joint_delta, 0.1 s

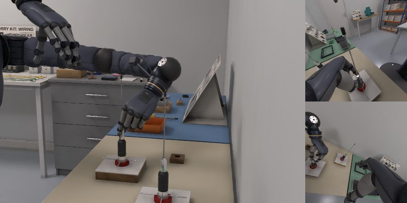R joints 112 28 -77 104 -101 99 -106, 509 -62 348, 0 0 -100, 100 0 0, 96, tips 15 -12 123, 21 106 124, 4 106 125, -13 107 122, -28 104 102. L joints 83 28 -80 54 125 -91 -50, 567 137 132, -44 -4 -90, -8 100 -1, 3, tips 16 -33 124, 16 -57 126, 6 -45 63, -10 -42 56, -22 -42 51. Torso joints 679. Camera 1081 -709 450, -43 87 -23, 89 45 1

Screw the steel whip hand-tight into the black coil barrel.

R501497500499500501501500 L506453499429492427419497t501485495i503519493m500500500r500500500l500500500
